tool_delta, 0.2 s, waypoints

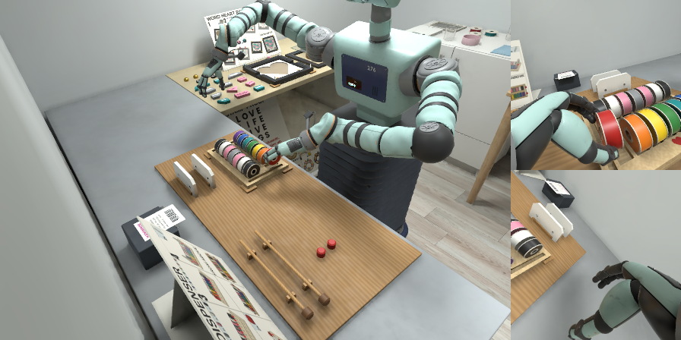R -188 522 1152, 0 100 0, -80 0 -60, 68, tips 13 -1 105, 20 80 105, 6 79 105. L 26 626 857, -45 78 44, 80 14 58, 48, tips 13 -9 104, 20 -71 105, 5 -68 105. Base. Camera 704, -4 62 78, 100 6 0

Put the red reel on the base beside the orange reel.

R500500500500500500499t500500500i500500500m500501500 L509504516500505499485t501485498i499509499m500505499 B500500500
